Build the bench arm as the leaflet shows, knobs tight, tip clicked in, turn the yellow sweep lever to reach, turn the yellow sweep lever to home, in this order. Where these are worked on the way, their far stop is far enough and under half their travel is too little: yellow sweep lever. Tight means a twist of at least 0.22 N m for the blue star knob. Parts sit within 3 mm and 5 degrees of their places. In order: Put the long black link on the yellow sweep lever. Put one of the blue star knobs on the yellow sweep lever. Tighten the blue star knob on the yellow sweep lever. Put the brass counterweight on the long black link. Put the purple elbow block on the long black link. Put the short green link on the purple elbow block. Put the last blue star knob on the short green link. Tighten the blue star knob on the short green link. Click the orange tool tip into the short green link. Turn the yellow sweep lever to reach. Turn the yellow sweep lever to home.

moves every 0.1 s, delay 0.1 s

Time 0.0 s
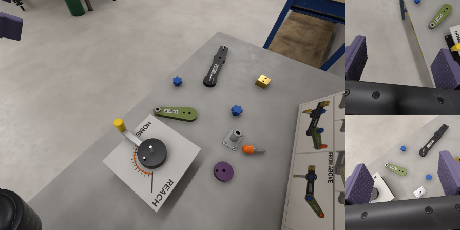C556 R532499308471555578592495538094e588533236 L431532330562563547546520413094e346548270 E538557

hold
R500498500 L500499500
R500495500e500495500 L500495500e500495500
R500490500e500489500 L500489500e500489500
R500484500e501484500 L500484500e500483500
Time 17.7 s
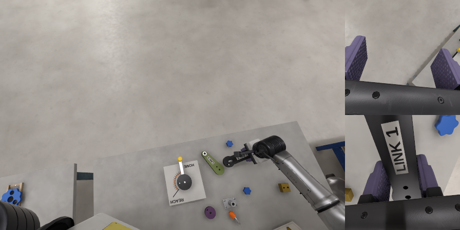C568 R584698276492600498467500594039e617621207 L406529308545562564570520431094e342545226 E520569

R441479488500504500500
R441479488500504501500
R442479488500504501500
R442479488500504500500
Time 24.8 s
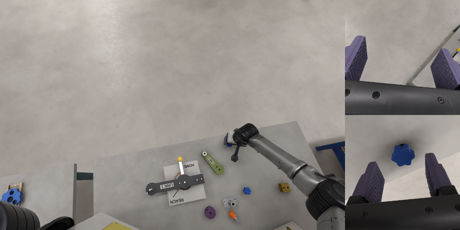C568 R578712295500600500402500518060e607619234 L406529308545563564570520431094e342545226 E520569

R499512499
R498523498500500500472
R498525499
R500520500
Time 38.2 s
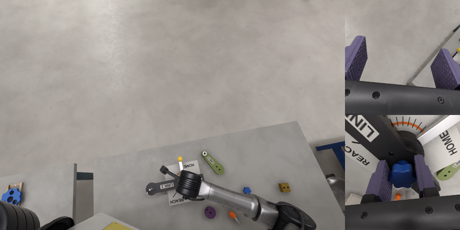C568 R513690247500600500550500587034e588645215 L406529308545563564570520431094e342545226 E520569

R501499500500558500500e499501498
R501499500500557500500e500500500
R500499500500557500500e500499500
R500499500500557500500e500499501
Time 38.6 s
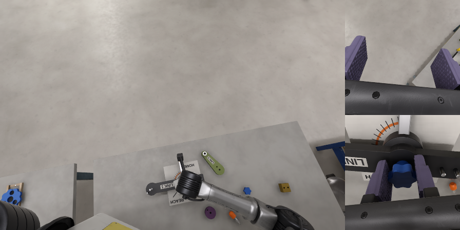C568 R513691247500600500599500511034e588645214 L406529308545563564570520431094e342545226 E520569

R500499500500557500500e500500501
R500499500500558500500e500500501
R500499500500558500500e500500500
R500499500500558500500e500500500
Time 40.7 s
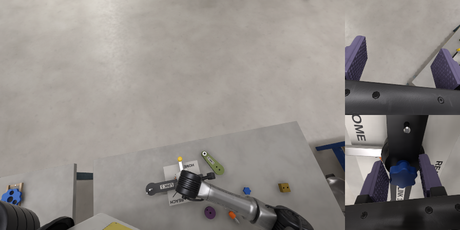C568 R513690247500600500559500420045e590642220 L406529308545563564570520431094e342545226 E520569

R500499500499444500500e509478534
R499500500499443500500
R500500501500444500500
R500500499500444501500e503477532
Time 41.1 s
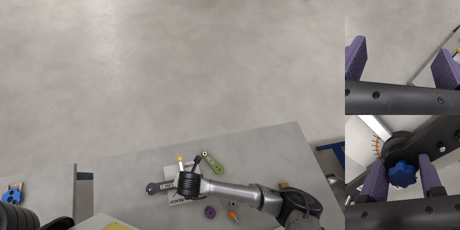C568 R513690247501600500599499488045e592633233 L406529308545563564570520431094e342545226 E520569

R500499500499444501500
R500499501499444500500
R500500500500444500500e494474532
R500500500500444500500
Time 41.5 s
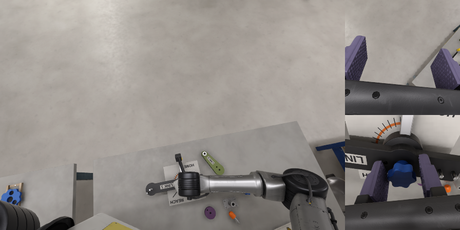C568 R513690247500600500576500564045e591623247 L406529308545563564570520431094e342545226 E520569

R500500501500444500500
R500500500500444500500e486471532
R500500499499444500500
R500499500499444500500e488479521
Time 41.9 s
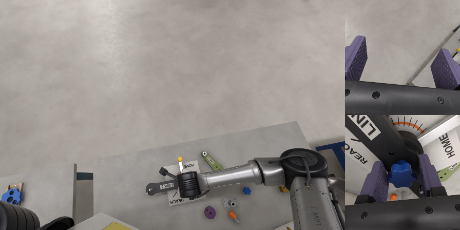C568 R513690247500600501505499600045e586611260 L406529308545563564570520431094e342545226 E520569

R500499500500444500500e495492508
R500500499500444500500e499499501
R500500500500444500500e500500500
R500500501499444500500e500500500
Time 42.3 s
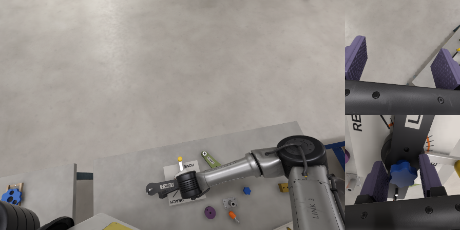C568 R513690247500600500431500572045e585609262 L406529308545563564570520431094e342545226 E520569

R500500500500443500500e500500500
R500500500500443500500e500500500
R500500500500443500500e500500500
R500500500500444500500e500500500
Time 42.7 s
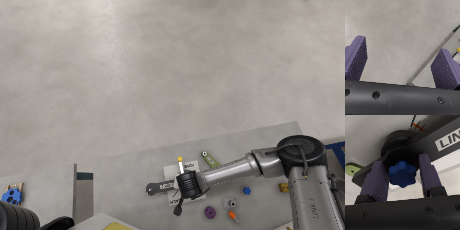C568 R513690247500600500400500499045e585609262 L406529308545563564570520431094e342545226 E520569

R500500500500444500500e500500500
R500500500500447500500e498497503
R500500500500466500500
R500500501500487500500e499498502
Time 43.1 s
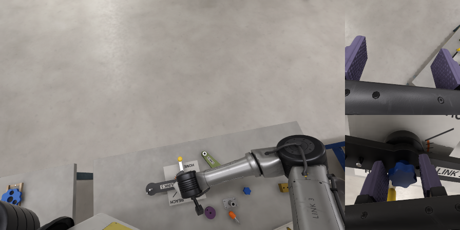C568 R513690247500600500429500430045e584607264 L406529308545563564570520431094e342545226 E520569

R500500500
R500500499500500500479
hold
hold
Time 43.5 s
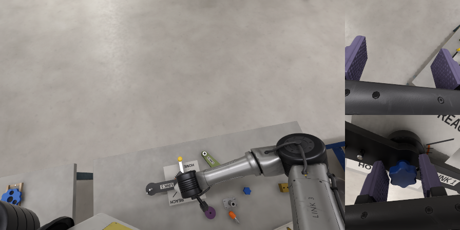C568 R513690247500600500432500426045e584608263 L406529308545563564570520431094e342545226 E520569

R500500500
hold
hold
hold
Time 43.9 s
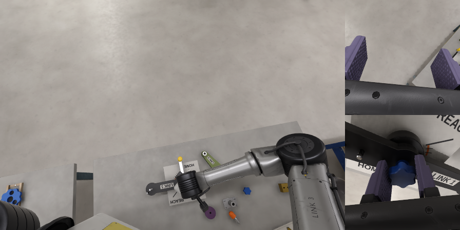C568 R513690247500600500432500426034e584608263 L406529308545563564570520431094e342545226 E520569

hold
R500500501500504500500
R500500501500524500500
R500500501500545500500
R500500501500556500500
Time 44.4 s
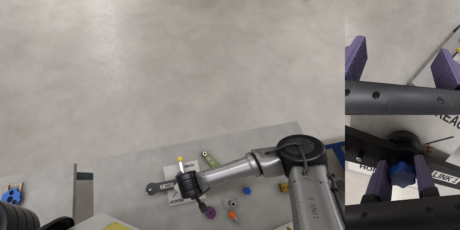C568 R513690247500600500418500443034e587612258 L406529308545563564570520431094e342545226 E520569

R500500501500557500500
R500500501500557500500
R500500501500557500500
R500500501500558500500
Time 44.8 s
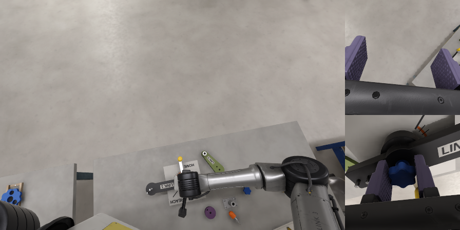C568 R513690247500600500402500522034e592624245 L406529308545563564570520431094e342545226 E520569

R500500501500558500500
R500500501500558500500
R500499501500557500500
R500499501500557500500
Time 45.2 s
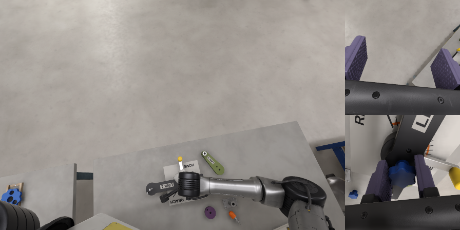C568 R513690247500600500451500587034e592635231 L406529308545563564570520431094e342545226 E520569

R500499501500557500500
R500499501500558500500
R500499501500558500500
R500499501500557500500e492514476
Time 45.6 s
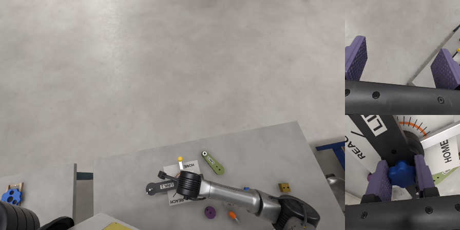C568 R513690247500600500532500595034e589643217 L406529308545563564570520431094e342545226 E520569

R500499500500557500500e496506488
R500499501500558500500e498503494
R500499500500558500500e499502497
R500499500500557500500e500501498
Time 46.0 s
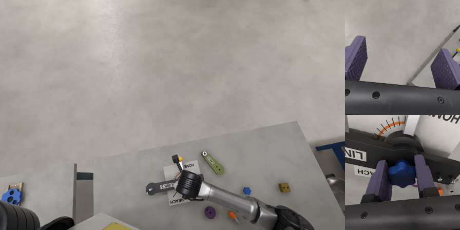C568 R513690247500600500592500540034e587645213 L406529308545563564570520431094e342545226 E520569

R500499500500557500500e500500500
R500499500500557500500e500500500
R500499501500557500500e500500500
R500499501500558500500e500500500
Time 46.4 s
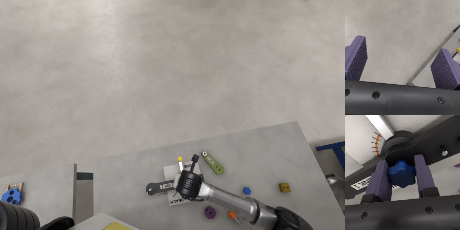C568 R513690247500600500591500459034e587646213 L406529308545563564570520431094e342545226 E520569

R500499501500558500500e500500500
R500499501500558500500e496504493
R500499501500558500500
R500499501500558500500
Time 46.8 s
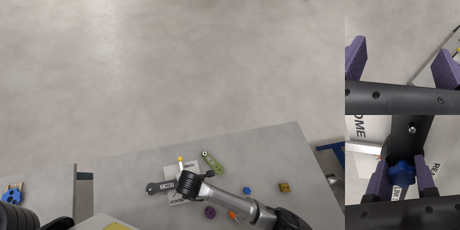C568 R513690247500600500531500405034e585648209 L406529308545563564570520431094e342545226 E520569

R500499501500554500515e481514470
R500499501500534500510
R500499501500513500500
hold
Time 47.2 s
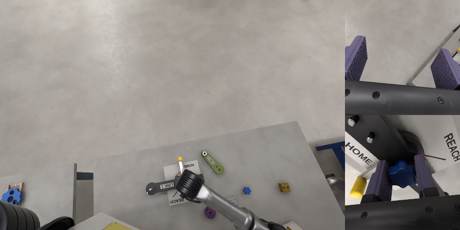C568 R513691247500600500470500405034e580652201 L406529308545563564570520431094e342545226 E520569

hold
hold
R500500499
hold
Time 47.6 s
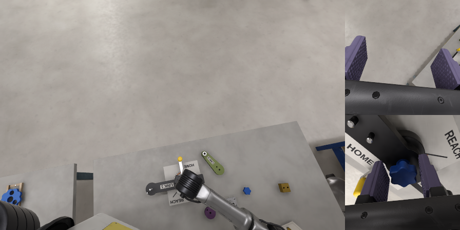C568 R513690247500600500470500405044e580652201 L406529308545563564570520431094e342545226 E520569

hold
R500500500500477500500
R500500500500454500500
R501500501500444500500
R501500500500443500500e519482535
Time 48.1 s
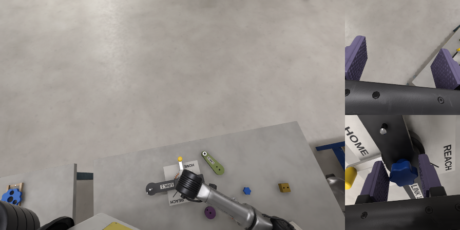C568 R513690247500600500521500402044e585648209 L406529308545562564570520431094e342545226 E520569

R500500499500443500500
R500499500500443500500
R500500500500443500500
R500500500500443500500e508478535
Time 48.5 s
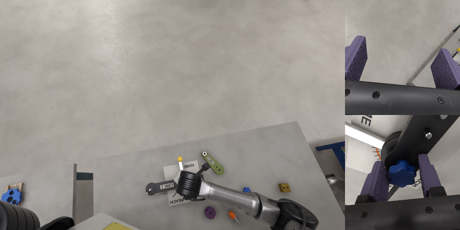C568 R513690247500600500586500450044e591640223 L406529308545563564570520431094e342545226 E520569

R500500500499443500500
R500499501499443500500
R500500500499443500500e502476533
R500500500500443501500
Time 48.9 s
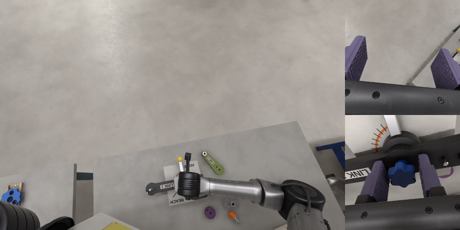C568 R513690247501600500595500530044e593630237 L406529308545563564570520431094e342545226 E520569

R500499501500443501500
R500499500500443500500e494473534
R499500500500443500500
R499500500500443500500
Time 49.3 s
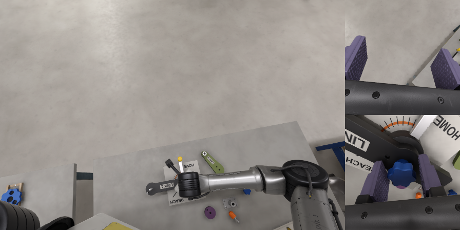C568 R513690247500600501542500591044e590619251 L406529308545563564570520431094e342545226 E520569

R500500499499444500500e485471532
R501499500499444500500
R501499501500443500500e490482517
R500500500500443500500e497495505
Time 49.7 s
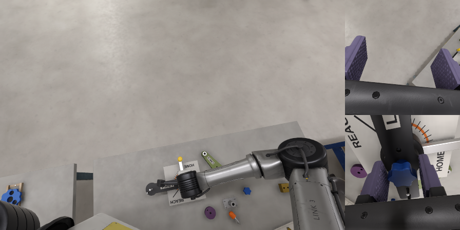C568 R513690247500600500462500593044e585609262 L406529308545562564570520431094e342545226 E520569

R500500499500443500500e499500500
R500500501500443500500e500500500
R500500501500443500500e500500500
R500500500500443500500e499500500
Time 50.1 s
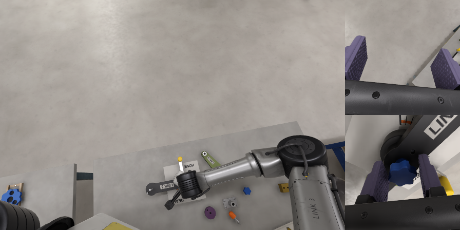C568 R513690247500600500406500535044e585609262 L406529308545563564570520431094e342545226 E520569

R500500500500442500500e499500500
R500500500500443500500e499500500
R500500499500443500500e499501500
R500499500500447500500e499499501
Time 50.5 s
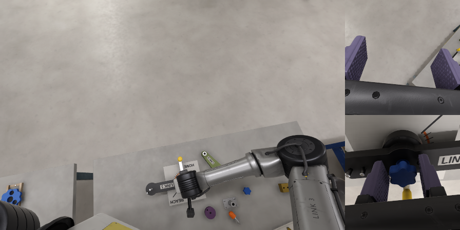C568 R513690247500600500411500454044e585608262 L406529308545562564570520431094e342545226 E520569

R500500500500466500500
R500500500500487500500
hold
R500500500500500500480
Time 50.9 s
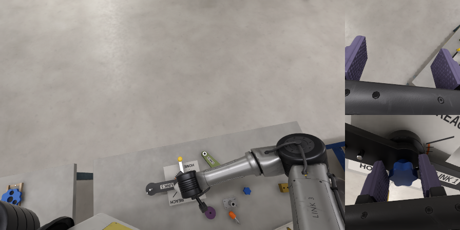C568 R513690247500600500429500429044e584607263 L406529308545563564570520431094e342545226 E520569

hold
hold
hold
hold
hold
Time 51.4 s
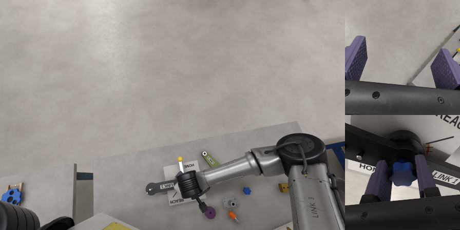C568 R513690247500600500429500429034e584607263 L406529308545563564570520431094e342545226 E520569

R500500501500504499500
R500500500500523500500
R500500501500545500500
R500500500500556500500
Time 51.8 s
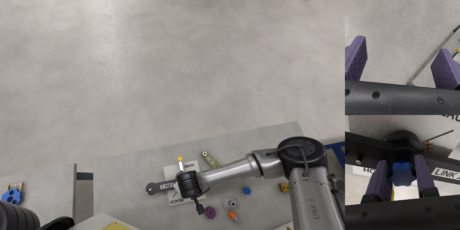C568 R513690247500600500411500455034e587612259 L406529308545563564570520431094e342545226 E520569

R500500500500558500500
R500500500500558500500
R500500501500558500500
R500500501500557500500
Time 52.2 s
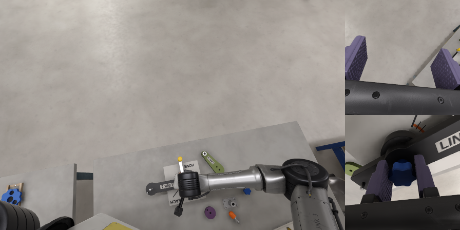C568 R513690247500600500407500537034e592624245 L406529308545563564570520431094e342545226 E520569

R500500501500557500500
R500500501500558500500
R500500501500558500500
R500500501500558500500
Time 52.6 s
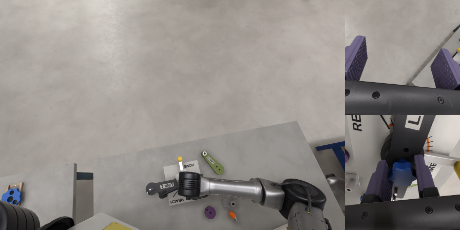C568 R513690247500600500474500597034e592634231 L406529308545563564570520431094e342545226 E520569

R500500501500557500500
R500500501500558500500
R500500501500557500500
R500500501500557500500e491515475
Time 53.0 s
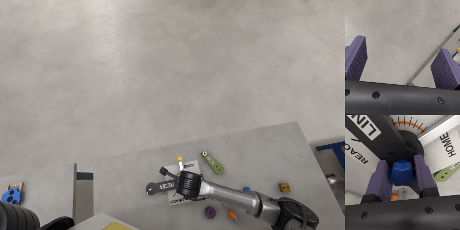C568 R513690247500600500546500589034e589643217 L406529308545563564570520431094e342545226 E520569

R500499501500557500500e495507488
R500499501500557500500e499501497
R500499501500558500500e500500500
R500499501500558500500e500500501
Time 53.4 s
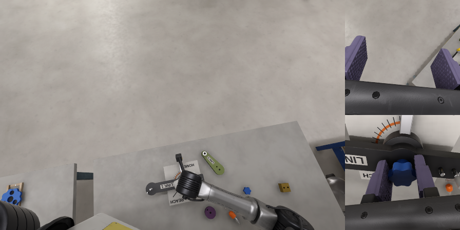C568 R513690247500600500599500516034e587645214 L406529308545563564570520431094e342545226 E520569

R500499501500557500500e500500501
R500499501500558500500e500499501
R500499501500558500500e500499501
R500499501500558500500e501500501
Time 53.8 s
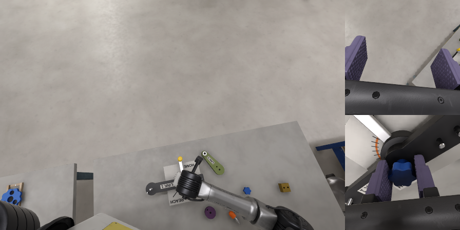C568 R513691247500600500584500445034e587645214 L406529308545563564570520431094e342545226 E520569

R500499501500557500500e500500501
R500499501500557500500e495506490
R500499501500557500500
R500499501500557500500
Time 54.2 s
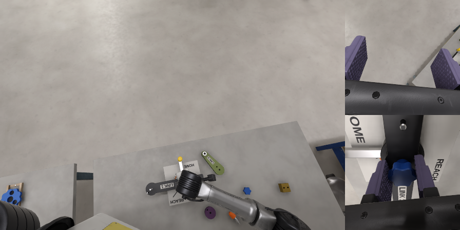C568 R513690247500600500517500401034e585648209 L406529308545563564570520431094e342545226 E520569

R500499501500554500515e481514470
R501499501500534500511
R501499501500514500500
hold
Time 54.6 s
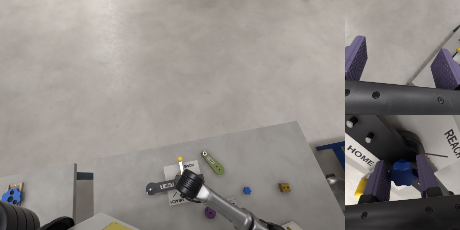C568 R513690247500600500465500406045e580652200 L406529308545562564570520431094e342545226 E520569

R499500499
hold
hold
hold
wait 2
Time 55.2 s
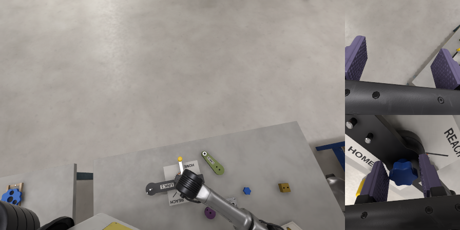C568 R513690247500600500465500406045e580652200 L406529308545563564570520431094e342545226 E520569

R500500500500478500500
R500500500500456500500
R501500501500446500500
R500500500500445500500e518483534
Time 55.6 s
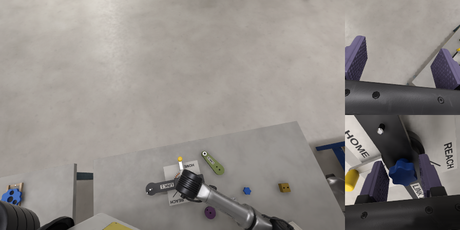C568 R513690247500600500515500401045e585648208 L406529308545562564570520431094e342545226 E520569

R500500499500445500500
R500500500500446500500
R500500500499446500500e511480533
R500500500499445500500
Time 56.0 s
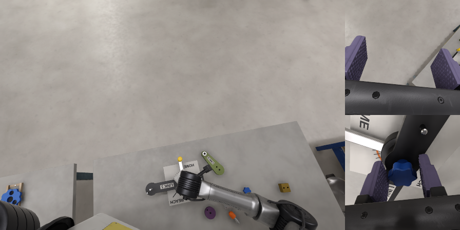C568 R513690247500600500581500441045e590640222 L406529308545563564570520431094e342545226 E520569

R500499501500446500500
R500499500500446501500
R500500500500445501500e503477533
R500500500500445500500
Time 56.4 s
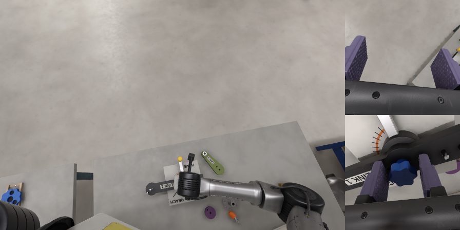C568 R513690247500600500599500516045e593631235 L406529308545563564570520431094e342545226 E520569

R500499500500446500500
R500499500499446500500
R500500500499446500500e493473532
R500500501500450500500
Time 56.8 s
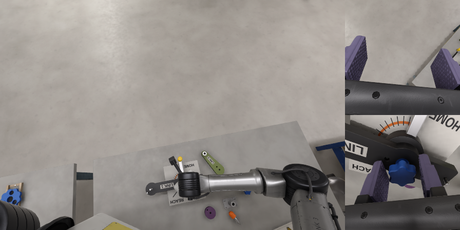C568 R513690247500600500558500582045e591621248 L406529308545563564570520431094e342545226 E520569

R500500500500468500500
hold
hold
R500500500500500500479
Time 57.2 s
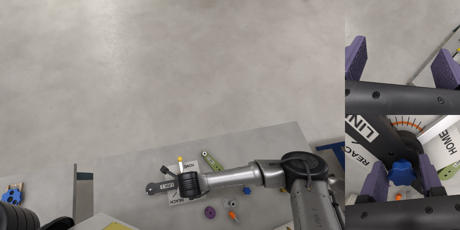C568 R513690247500600500532500595045e590618253 L406529308545562564570520431094e342545226 E520569

hold
hold
hold
hold
hold
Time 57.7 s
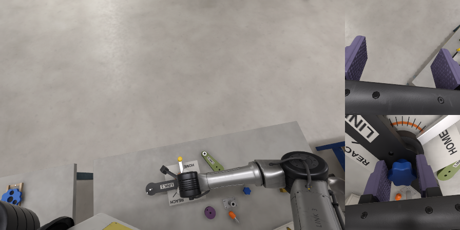C568 R513690247500600500532500595035e590618253 L406529308545563564570520431094e342545226 E520569

hold
hold
R500500501500504500500
R500500501500522500500
R500500501500542500500e507519478
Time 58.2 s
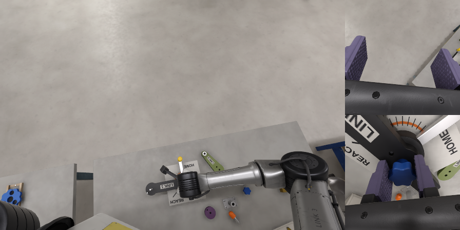C568 R513690247500600500537500593034e590619251 L406529308545563564570520431094e342545226 E520569

R500499501500553500500
R500499501500555500500
R500499501500554500500
R500499501500554500500e501522471
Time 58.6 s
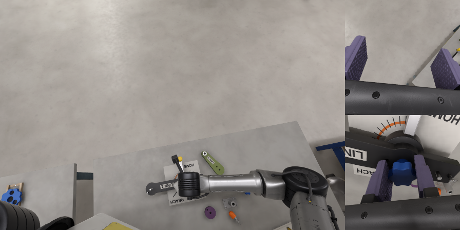C568 R513690247500600500590500543034e593630238 L406529308545563564570520431094e342545226 E520569

R500499501500555500500
R500499501500555500500
R500499501500554500500e495519469
R500499501500554500500
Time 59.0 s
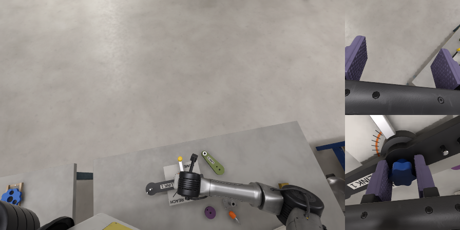C568 R513690247500600500590500457034e591639225 L406529308545563564570520431094e342545226 E520569

R500499501500554500500
R500499501500555500500e489518470
R500499501500555500500
R500499501500554500500
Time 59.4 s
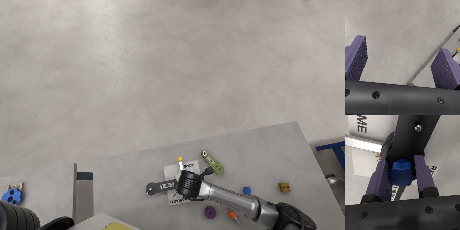C568 R513690247500600500542500409034e587646212 L406529308545563564570520431094e342545226 E520569

R500499501500555500500
R500499501500552500515
R500499501500535500509e488509482
hold
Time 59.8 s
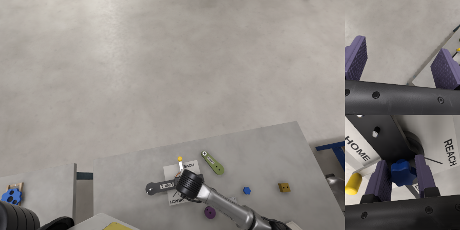C568 R513690247500600500471500404036e580652201 L406529308545563564570520431094e342545226 E520569

hold
hold
hold
hold
